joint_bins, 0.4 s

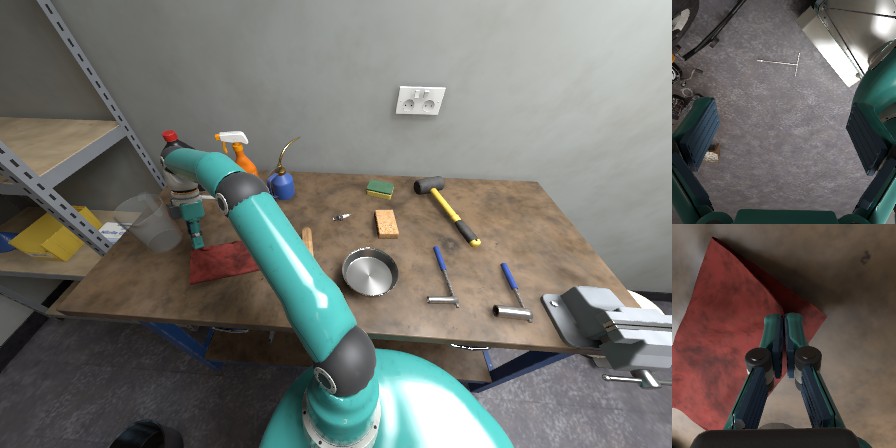R joints 35 41 51 2 88 -85, 498 -488 51, 1 37 -93, 77 -60 -23, 2. L joints -13 5 102 -20 79 -27, 400 220 196, 0 0 -100, -71 -71 0, 96. Torso joints 518. Camera 67 -80 595, 5 -68 -73, -100 -7 0

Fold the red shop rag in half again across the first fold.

132 136 117 133 132 117 0 128 128 128 128 128 128 255 128
